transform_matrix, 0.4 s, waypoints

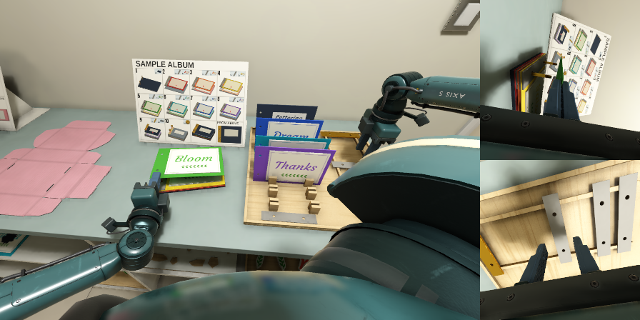R 236 -629 83, 0 0 -100, -76 65 0, 41. L 525 -68 71, 88 -46 -10, 5 -11 99, 1. Base. Head -36 44. Camera 96 -48 487, 58 -42 -70, -59 -81 0
right matrix: -0.648 -0.761 -0.002 0.236 -0.761 0.648 -0.002 -0.629 0.003 0.001 -1.000 0.083; gripper: 0.041
left matrix: 0.469 0.048 0.882 0.525 0.880 -0.112 -0.462 -0.068 0.077 0.992 -0.095 0.071; gripper: 0.001
base: 0.000 0.000 0.000
head: -0.627 0.768

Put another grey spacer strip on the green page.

right matrix: -0.649 -0.760 -0.002 0.237 -0.760 0.649 0.000 -0.629 0.001 0.001 -1.000 0.084
left matrix: 0.469 0.047 0.882 0.525 0.880 -0.111 -0.462 -0.068 0.076 0.993 -0.094 0.065
